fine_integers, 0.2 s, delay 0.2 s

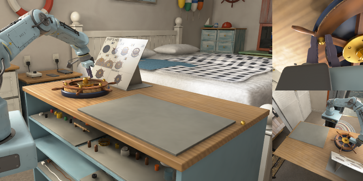R 578 502 70, 26 -3 -97, -8 -100 1, 15. Base. Camera 95 -767 332, 51 82 -25, 85 -53 1
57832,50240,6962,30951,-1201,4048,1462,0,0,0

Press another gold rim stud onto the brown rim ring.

57147,50661,7555,30952,-1198,4053,0,12,4,-3
